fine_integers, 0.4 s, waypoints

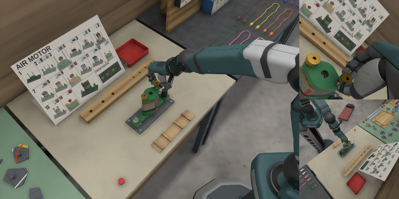R 465 -397 174, 3 -2 -100, 69 -73 3, 17, tips 15 30 124, 21 62 125, 4 62 125. Base. Camera 514 238 964, -2 -58 -82, -100 3 0
46500,-39679,17405,28954,11549,272,1709,1485,2992,12416,2098,6212,12501,351,6192,12524,0,0,0

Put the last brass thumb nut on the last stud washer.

46484,-39788,17275,28955,11558,281,214,1578,4407,11974,2025,5339,12204,432,5665,12314,0,0,1
